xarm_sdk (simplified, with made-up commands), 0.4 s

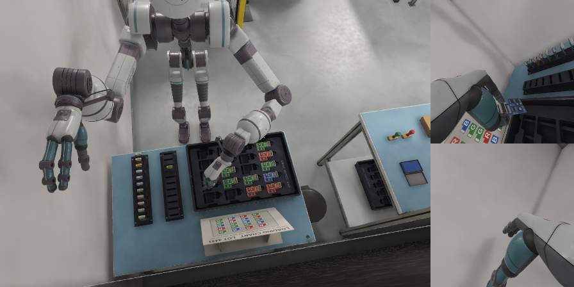R 930 -234 904, 81 0 -59, 59 -1 81, 119, tips 21 -14 152, 30 130 154, 6 130 154. L 781 123 200, 35 -7 -93, -66 69 -30, 13, tips 21 -33 153, 23 -79 155, 9 -55 79. Base. Camera 1155 101 1582, -40 3 -92, 5 100 2
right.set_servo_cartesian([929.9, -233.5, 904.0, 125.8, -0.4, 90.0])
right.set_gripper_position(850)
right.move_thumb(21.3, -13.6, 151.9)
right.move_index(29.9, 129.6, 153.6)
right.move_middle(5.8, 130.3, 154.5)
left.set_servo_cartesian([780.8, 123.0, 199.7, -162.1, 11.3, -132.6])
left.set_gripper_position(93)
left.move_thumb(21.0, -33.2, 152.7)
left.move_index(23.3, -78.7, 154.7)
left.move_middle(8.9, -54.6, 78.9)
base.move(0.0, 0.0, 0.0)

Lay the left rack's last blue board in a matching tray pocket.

right.set_servo_cartesian([929.9, -233.7, 904.0, 125.8, -0.4, 90.0])
right.move_thumb(21.2, -13.5, 151.9)
right.move_index(30.0, 129.5, 153.6)
right.move_middle(5.7, 130.2, 154.5)
left.set_servo_cartesian([745.8, 191.8, 182.2, -162.4, -2.9, -120.9])
left.set_gripper_position(0)
left.move_thumb(23.6, -51.2, 147.8)
left.move_index(26.2, -60.6, 148.7)
left.move_middle(8.9, -54.7, 78.8)
base.move(0.0, -0.1, 0.0)
